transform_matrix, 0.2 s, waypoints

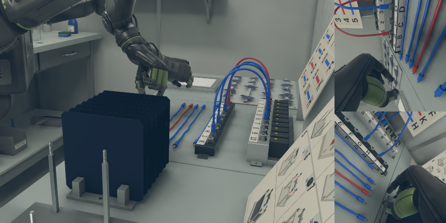R 406 -156 128, -13 -22 -97, 86 -51 0, 8, tips 15 30 124, 15 63 125, 6 44 74, -10 40 66, -22 39 59. L 587 144 82, 43 68 -59, -84 54 1, 7, tips 15 -31 124, 15 -63 125, 7 -43 74, -10 -40 66, -21 -39 60. Base. Camera 212 -1072 391, 24 92 -31, 97 -25 2
right matrix: 0.490 0.862 -0.129 0.406 0.834 -0.506 -0.220 -0.156 -0.255 0.000 -0.967 0.128; gripper: 0.008; thumb: 0.015 0.030 0.124; index: 0.015 0.063 0.125; middle: 0.006 0.044 0.074; ring: -0.010 0.040 0.066; little: -0.022 0.039 0.059
left matrix: -0.324 -0.842 0.432 0.587 -0.495 0.540 0.681 0.144 -0.807 0.007 -0.591 0.082; gripper: 0.007; thumb: 0.015 -0.031 0.124; index: 0.015 -0.063 0.125; middle: 0.007 -0.043 0.074; ring: -0.010 -0.040 0.066; little: -0.021 -0.039 0.060
base: 0.000 0.000 0.000

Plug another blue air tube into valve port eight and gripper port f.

right thumb: 0.015 0.030 0.125; middle: 0.006 0.044 0.073; ring: -0.010 0.040 0.065; little: -0.021 0.039 0.059
left matrix: -0.321 -0.844 0.430 0.587 -0.499 0.537 0.680 0.144 -0.805 0.003 -0.593 0.032; gripper: 0.008; thumb: 0.014 -0.031 0.124
